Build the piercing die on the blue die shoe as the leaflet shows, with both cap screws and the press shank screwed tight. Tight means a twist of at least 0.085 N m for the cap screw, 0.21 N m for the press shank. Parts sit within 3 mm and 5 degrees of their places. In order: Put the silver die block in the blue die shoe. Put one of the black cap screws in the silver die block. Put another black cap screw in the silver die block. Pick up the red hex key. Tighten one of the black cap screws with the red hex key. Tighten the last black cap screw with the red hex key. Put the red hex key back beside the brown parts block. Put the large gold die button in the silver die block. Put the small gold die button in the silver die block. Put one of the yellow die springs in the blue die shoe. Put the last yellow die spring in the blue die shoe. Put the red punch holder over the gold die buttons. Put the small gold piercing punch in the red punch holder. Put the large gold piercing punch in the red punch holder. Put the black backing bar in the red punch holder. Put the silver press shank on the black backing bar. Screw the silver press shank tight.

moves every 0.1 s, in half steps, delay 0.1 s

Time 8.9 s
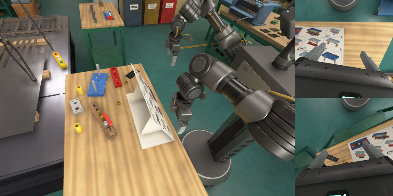C549 R544635449500600500511500401110e578563500 L541642341500600500511500401110e576568291

hold
R500496500 L500496500
R500486500e500486500 L500486500e500486500
R500472500e500472500 L500472500e500472500
R502458500e500458500 L502458500e500458500
R502448500e502452500 L502448500e502452500
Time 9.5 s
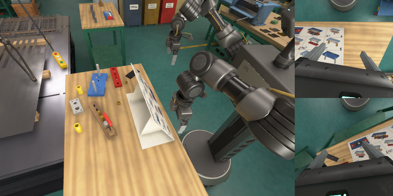C549 R544633449500600500511500401110e578560500 L540639341500600500511500401110e576565291

R502442500e502448498 L502442500e502448502
R500444500e502448498 L500444500e502448502
R500450500e500452500 L500450500e500450500
R500452500e500452500 L500452500e500452500
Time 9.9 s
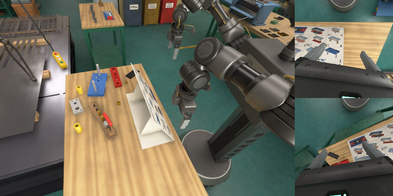C549 R544622449500600500511500401110e578551500 L541629341500600500511500401110e577556291

R500454500e500454500 L500454500e500454500
R500456500e500456500 L500456500e500456500
R500456500e500456500 L500456500e500456500
R500458500e498456500 L500458500e500456500
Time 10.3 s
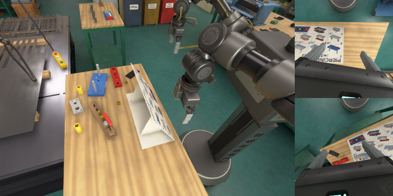C549 R544613449500600500511500401110e578542500 L541620341500600500511500401110e577547292

R500456500e500454500 L500456500e500456500
R502454500e500454500 L500454500e500454500
R502452500e500454500 L500452500e500454500
R502456500e498456500 L500456500e500456500
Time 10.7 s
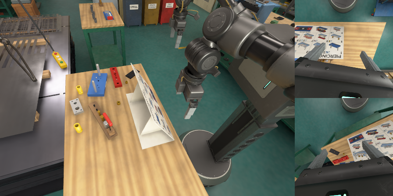C549 R544605449500600500511500401110e578533500 L541611341500600500511500401110e577538292

R500466500e496460503 L500466500e498462498
R500480500 L500480500
hold
hold
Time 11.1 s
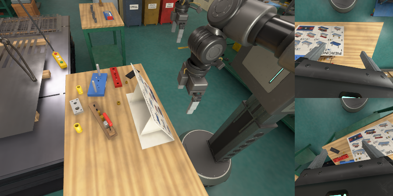C549 R544598449500600500511500401110e578526500 L541604341500600500511500401110e576531291

hold
hold
hold
B500500498
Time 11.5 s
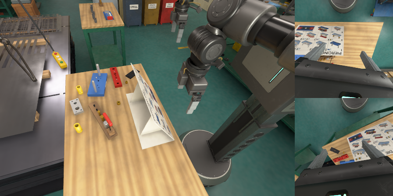C549 R544598449500600500511500401110e578526500 L541605341500600500511500401110e576531291

B500500490
B500500479
B500500467
R501500506 B500500456
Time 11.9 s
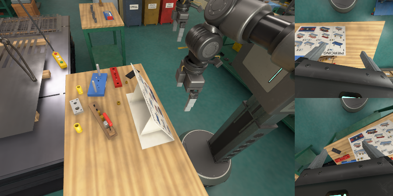C549 R547598453500600500507500400110e581526502 L539605345500600500507500400110e574531294

L501498506 B500500446
B500500438
R502500502 B500500432
B500500426
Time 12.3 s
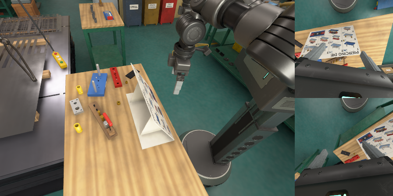C549 R559598471500600500491500400110e599526513 L534604366500600500491500400110e561531308

B500500421
L502500502 B500500416
R502500502 B500500416
B500500416
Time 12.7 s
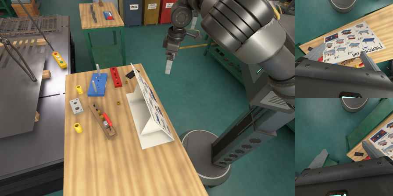C549 R580598493500600500469500405110e628526525 L532605396500600500469500405110e546531333

B500500419
R502498498 B500500421
B500500426
B500500434
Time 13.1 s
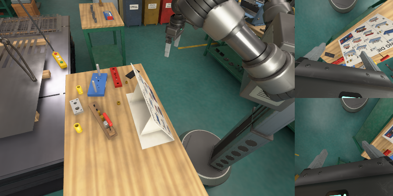C549 R607598510500600500448500415110e661526529 L538605426500600500448500415110e537531362

B500500442
L498500498 B500500451
L497500496 B500500461
R495498497 B500500471
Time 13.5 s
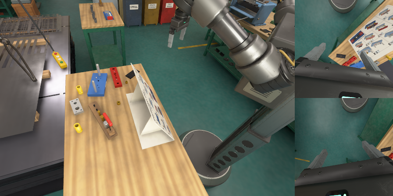C549 R628598517500600500435500424110e686526528 L546604446500600500435500424110e534531384

B500500483
L497500496 B501500493
R496500499 L497500496 B508500499
B519500500
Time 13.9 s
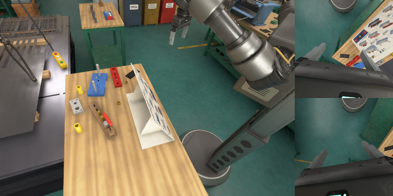C549 R633598518500600500432500427110e693526526 L548604451500600500432500427110e534531391

R494502503 B531500500
B542500500
B552500500
B560500499
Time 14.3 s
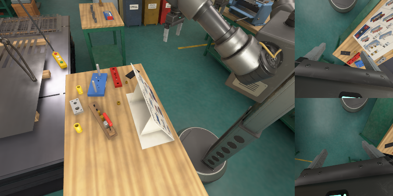C549 R623598527500600500432500427110e685526534 L539604459500600500432500427110e526531399

B564500499
L498500498 B567500499
B568500499
B565500499
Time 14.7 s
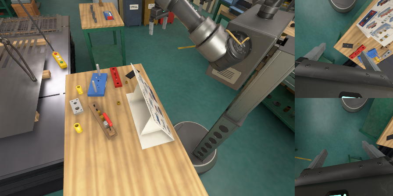C549 R603598546500600500432500427110e666526552 L519604478500600500432500427110e507531417

B563500499
B555500499
B547500499
B536500500
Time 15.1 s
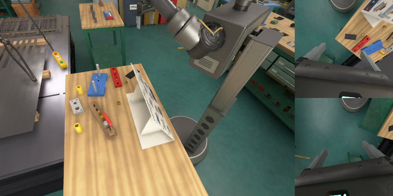C549 R585598564500600500431500427110e648526569 L500605496500600500431500427110e488531434

B526500500
B513500500
hold
hold
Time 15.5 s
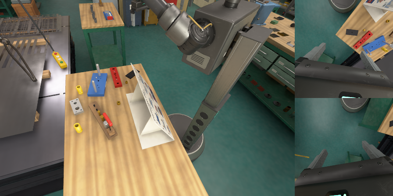C549 R579598570500600500431500427110e640526577 L494605502500600500431500427110e480531442

hold
hold
hold
hold
